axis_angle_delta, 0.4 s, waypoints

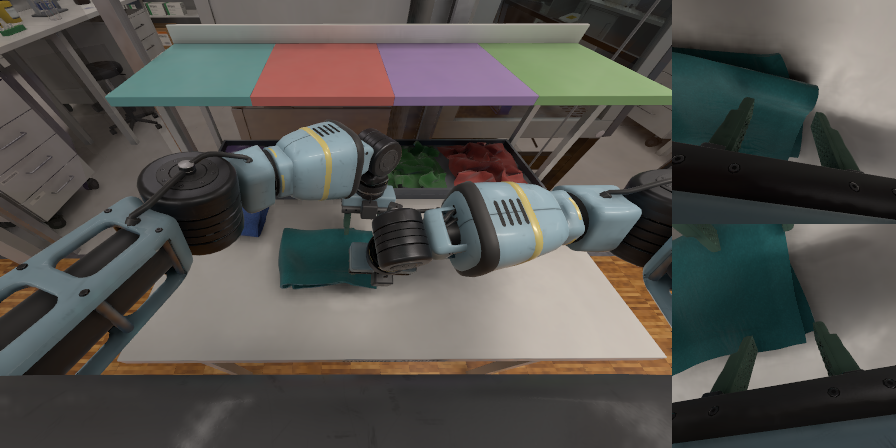R 423 -74 864, 29 6 -95, -1 -100 -7, 62. L 536 -64 858, -12 6 -99, 0 -100 -6, 63. Base. Head 0 52. Camera 177 0 1332, 62 0 -78, 0 -100 0

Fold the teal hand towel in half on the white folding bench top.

right position: 1.5 -0.5 -1.5; rotation: 0.94 -0.34 -0.01 0.5
left position: 0.0 0.2 -1.8; rotation: 1.00 -0.06 0.04 0.5; gripper: 5.6
base: 0.0 0.0 0.0
head: 0.0 -0.1
